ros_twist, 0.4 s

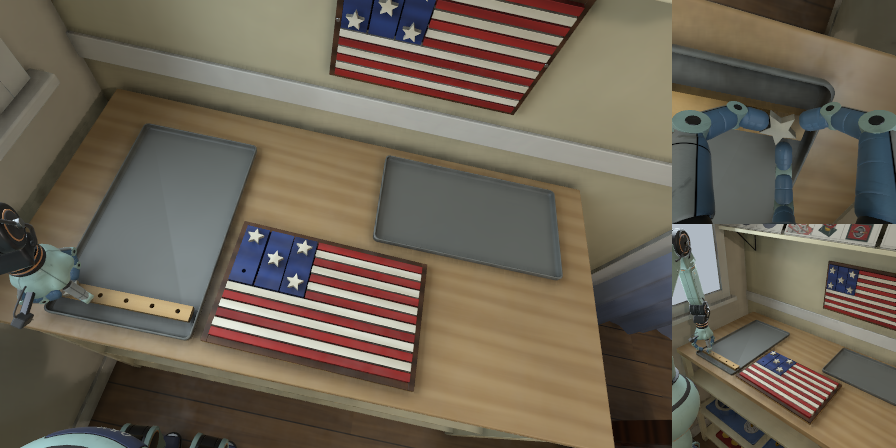R 335 164 860, 0 0 -100, 33 94 0, 33, tips 0 -24 133, 21 12 133, -21 12 133. Base. Camera 160 -308 1647, 47 -3 -88, 14 -99 10

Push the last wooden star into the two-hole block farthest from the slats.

twist: {linear: {x: 0.000, y: 0.000, z: 0.000}, angular: {x: 0.00, y: 0.00, z: 0.00}}
gripper: {position: 0.019}
thumb: {thumb_x: 0.000, thumb_y: 0.000, thumb_z: 0.000}
index: {index_x: -0.010, index_y: -0.006, index_z: 0.000}
middle: {middle_x: 0.016, middle_y: -0.009, middle_z: -0.001}
cmd_vel: {linear: {x: 0.000, y: 0.000}, angular: {z: 0.000}}
